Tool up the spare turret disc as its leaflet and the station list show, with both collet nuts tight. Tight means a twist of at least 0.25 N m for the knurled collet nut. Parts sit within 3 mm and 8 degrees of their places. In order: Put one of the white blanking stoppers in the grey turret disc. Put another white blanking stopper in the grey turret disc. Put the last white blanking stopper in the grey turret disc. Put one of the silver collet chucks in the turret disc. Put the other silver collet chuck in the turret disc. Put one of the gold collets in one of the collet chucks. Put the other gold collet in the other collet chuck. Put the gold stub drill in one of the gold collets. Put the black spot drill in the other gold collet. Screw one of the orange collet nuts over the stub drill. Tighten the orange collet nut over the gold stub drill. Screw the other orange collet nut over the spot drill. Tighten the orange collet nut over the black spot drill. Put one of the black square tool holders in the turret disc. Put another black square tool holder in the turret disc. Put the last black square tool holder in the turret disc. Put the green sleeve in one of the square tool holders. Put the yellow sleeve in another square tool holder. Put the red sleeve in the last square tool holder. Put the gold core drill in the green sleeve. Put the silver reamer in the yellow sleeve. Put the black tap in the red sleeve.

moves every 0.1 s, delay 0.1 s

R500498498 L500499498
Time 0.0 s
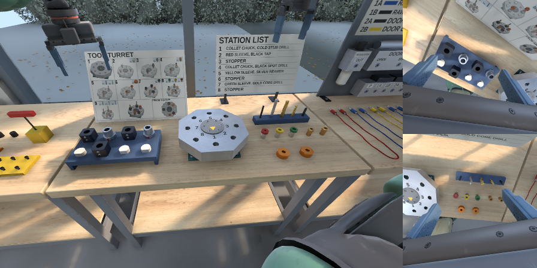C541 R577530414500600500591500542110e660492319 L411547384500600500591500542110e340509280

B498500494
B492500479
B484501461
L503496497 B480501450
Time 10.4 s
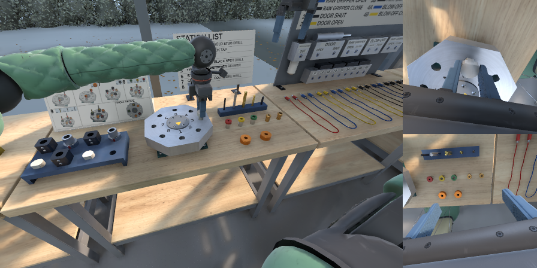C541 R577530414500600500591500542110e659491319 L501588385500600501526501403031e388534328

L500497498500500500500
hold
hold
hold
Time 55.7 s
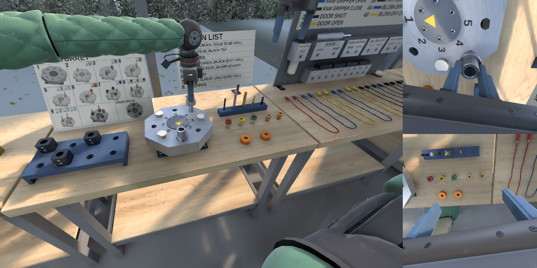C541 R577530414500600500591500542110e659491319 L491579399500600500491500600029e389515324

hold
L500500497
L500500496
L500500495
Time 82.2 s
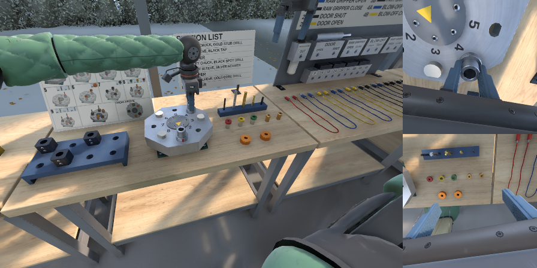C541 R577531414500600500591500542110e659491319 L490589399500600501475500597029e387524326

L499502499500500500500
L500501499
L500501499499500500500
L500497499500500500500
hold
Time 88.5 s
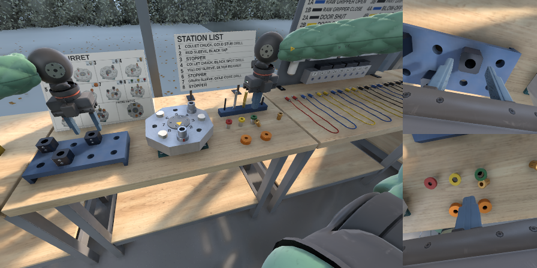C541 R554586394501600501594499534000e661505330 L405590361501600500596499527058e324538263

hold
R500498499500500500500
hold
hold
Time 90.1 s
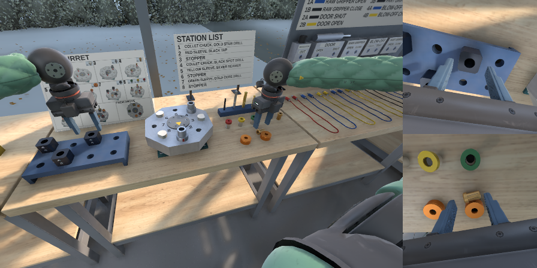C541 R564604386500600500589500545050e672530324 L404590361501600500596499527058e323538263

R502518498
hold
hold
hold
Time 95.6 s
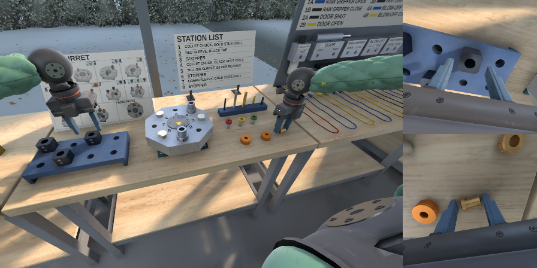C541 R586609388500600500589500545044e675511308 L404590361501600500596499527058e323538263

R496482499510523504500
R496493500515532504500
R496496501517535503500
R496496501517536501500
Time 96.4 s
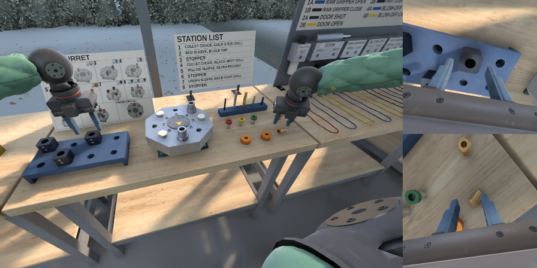C541 R584601389511594533595499469039e673501303 L404590361501600500596499527058e324538264

R501497498513530492500
R500496497510527492500
R500497497507520494500e501554532
R501498497504514495500
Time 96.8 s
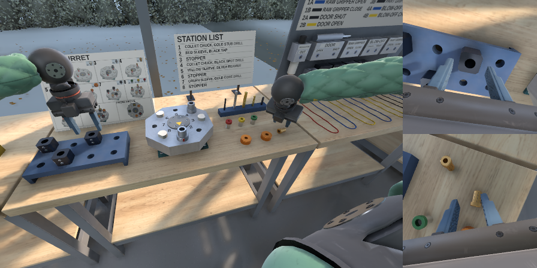C541 R584600389537584539573500432039e673515315 L404590361501600500596499527058e324538264

R502497497503510496500
R502497496503510496500e495520518
R502497496503510496500e490499518
R501498497503510496500e484480520
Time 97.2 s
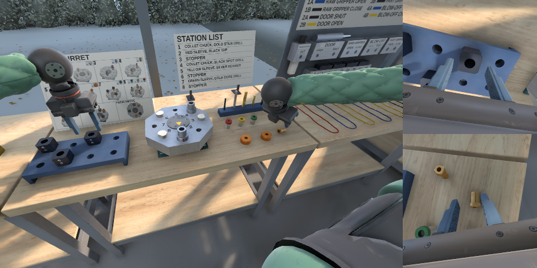C541 R585600388548580536560500420039e672527322 L404590361501600500596499527058e323538263

R500498497503510496500e476460522
R500498496503511495500e469449525
R500498497502508496500e475463520
hold
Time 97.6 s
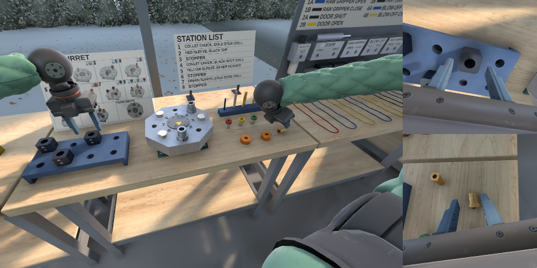C541 R585600387558575532547500412039e665515330 L404590361501600500596499527058e324538263

hold
hold
hold
hold
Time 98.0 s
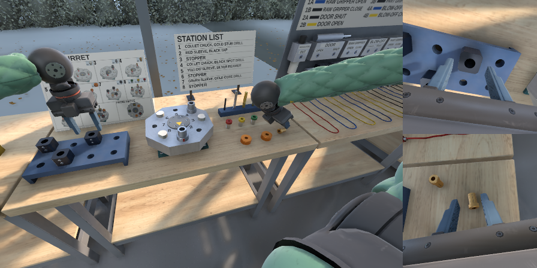C541 R585600387560574530545500410039e663512331 L405590361501600500596499527058e324538264

R501506498498499504500e496493500
R502515497497499507500e500493496
R503521497497499506500e498498501
R501524498e496505510
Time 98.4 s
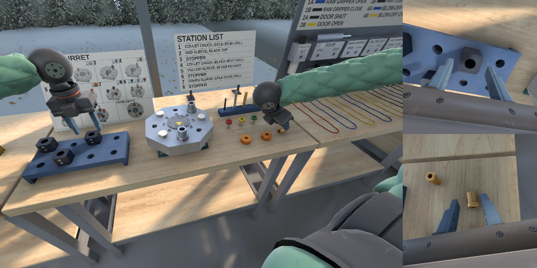C541 R586603387556577529545500411039e663511330 L405590361501600500596499527058e324538263

R500517499
R500507499
R500499499501500500500
R500497498
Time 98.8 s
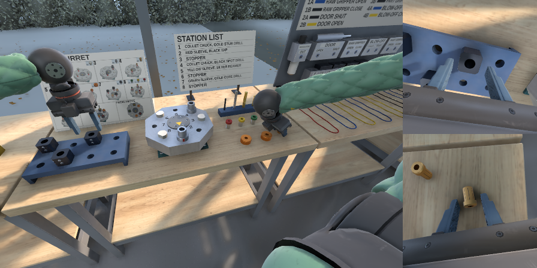C541 R586611387555579528546500411039e663512331 L404590361501600500596499527058e324538263

hold
R500498498500500500461
hold
hold
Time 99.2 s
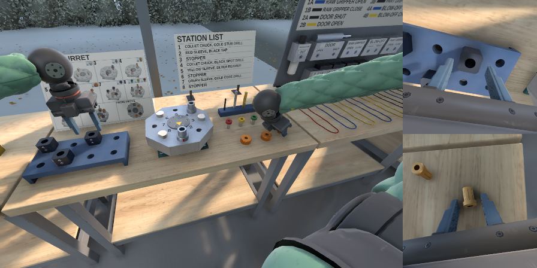C541 R586610387555579528546500411039e663513331 L404590361501600500596499527058e324538264

hold
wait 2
R501489499
R501481499500500501500
R500479499497500506500e503488488
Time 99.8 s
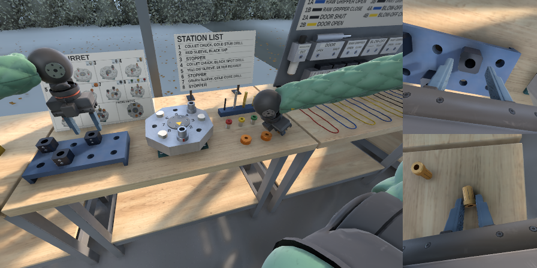C541 R586610386555579528546500411022e663512331 L404590361501600500596499527058e324538263

R500484499494500511500e503482483
R500486500493500514500e503477479
R500488500492500516500e502477478
R499490501489500520500e502473475
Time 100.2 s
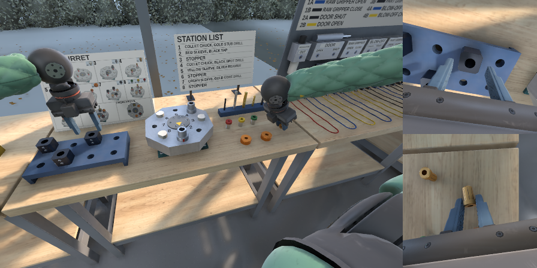C541 R586603387544587523546500411022e666505322 L404590361501600500596499527058e324538263

R499493500487500525500e500472474
R499494501486501529500e505484474
R499494501485501531500e516511477
R498495502484500533500e523535483
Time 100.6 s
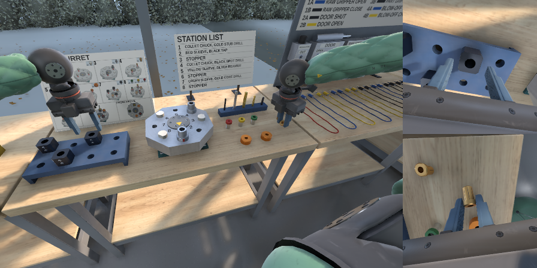C541 R585601387513599506545500411022e667494310 L404590361501600500596499527058e324538264

R498496502484499533500
R497497501484500533500
R497497501483500533500
R497501501484500531500
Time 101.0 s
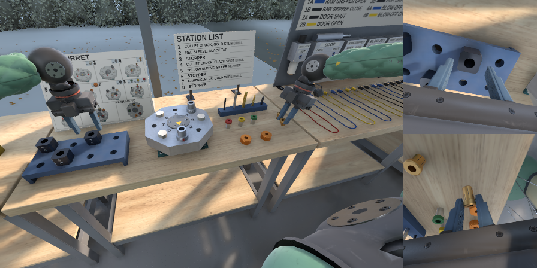C541 R584599389467593484545501411022e676507302 L404590361501600500596499527058e323538264

R499505501486500528500
R499511500491500518500
R500514499496500508500
R499511498
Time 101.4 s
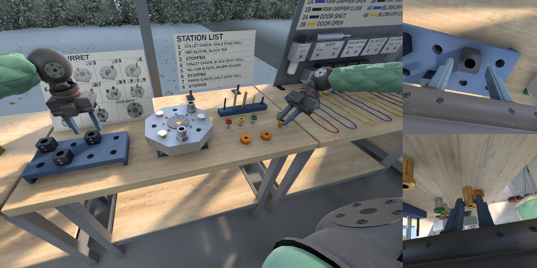C541 R584602390436570468545501411022e679520303 L404590361501600500596499527058e323538263

hold
hold
hold
hold
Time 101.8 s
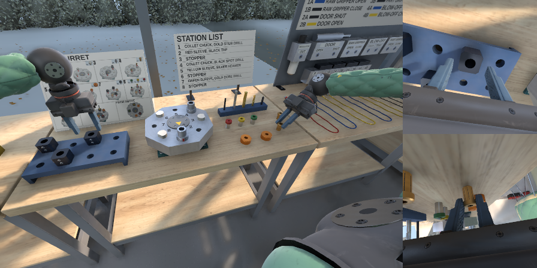C541 R584605389435569467545500411022e679522305 L404590361501600500596499527058e323538263

hold
R500499498
hold
R500500499
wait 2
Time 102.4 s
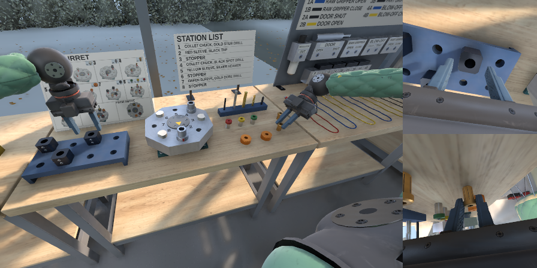C541 R584605389435569467545500411022e679522305 L404590361501600500596499527058e323538263

R499499498
R499499498
R500500499
hold
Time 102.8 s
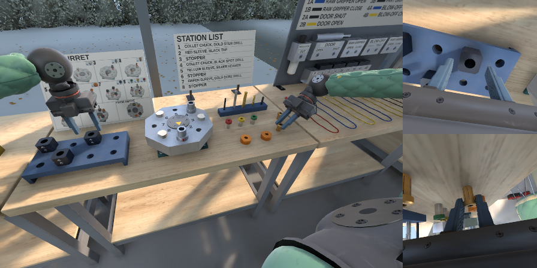C541 R584606389435569467545500411022e679522305 L404590361501600500596499527058e323538263

hold
R500498499
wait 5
R500498498500500500517
hold
hold
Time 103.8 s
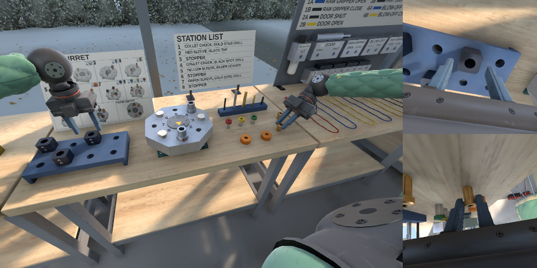C541 R584606389435569467545500411022e679522305 L404590361501600500596499527058e323538263

hold
hold
hold
R499492499
R499480499
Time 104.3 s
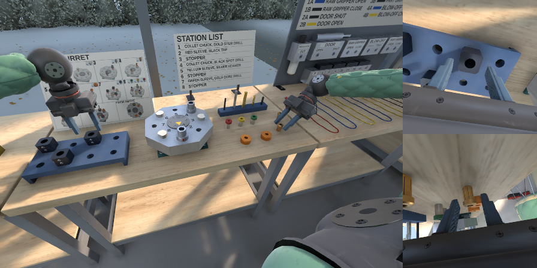C541 R584606389435569467545500411039e679522305 L404590361501600500596499527058e323538263

R500474497503492497500
R502478495507480490500
R502487495511470485500
R502494497514466484500
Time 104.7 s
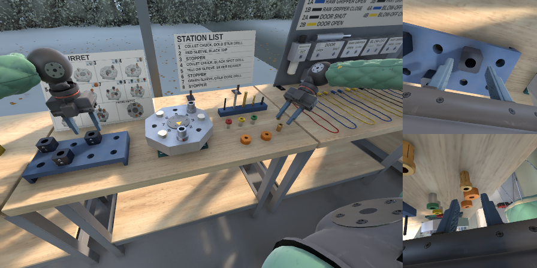C541 R584598389448576462560501420039e679522305 L404590361501600500596499527058e323538264

R503497498517464485500
R503497499519465487500
R502498499520465489500
R501499500521465492500
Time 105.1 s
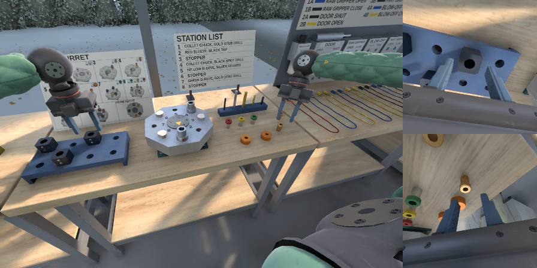C541 R586597388483592466591501459039e678530312 L404590361501600500596499527058e323538263

R500501501521465495500
R499501502521467498500
R498502502517473499500
R498503501513480500500
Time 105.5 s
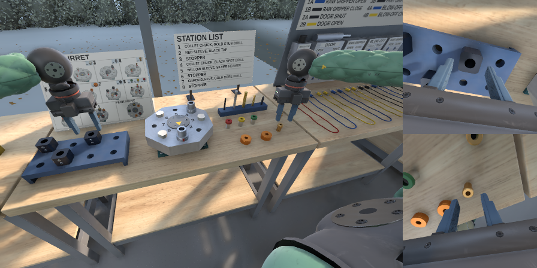C541 R586598389500600491600501506039e678529310 L404590361501600500596499527058e323538263

R498504500508488501500
hold
hold
hold
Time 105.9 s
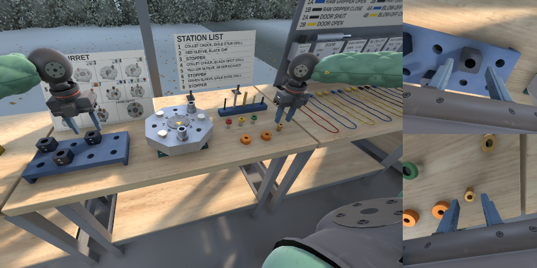C541 R585600390500600500598500521039e679524307 L404590361501600500596499527058e323538264

R500504499
R500510499
R500513498
R500510498
R500506498
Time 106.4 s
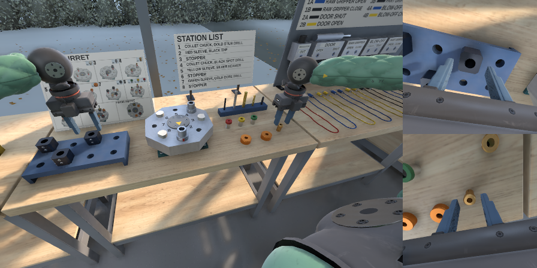C541 R585603390500600500598500521039e679525308 L404590361501600500596499527058e323538264

hold
hold
R500498499500500500461
hold
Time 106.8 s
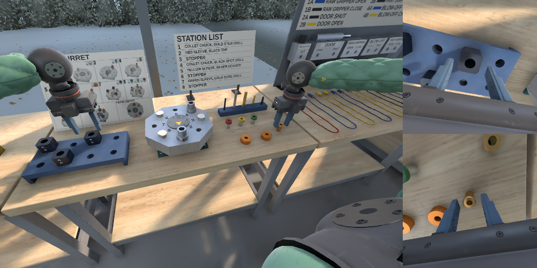C541 R585605390500600500598500521039e679525308 L404590361501600500596499527058e323538263

R500499499
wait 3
R499497499
R497492498
R486481494
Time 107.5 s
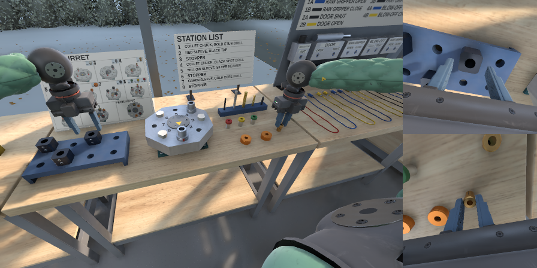C541 R585605390500600500598500521022e679525308 L404590361501600500596499527058e324538264

R473471490
R460469486
R454473484
R455478484
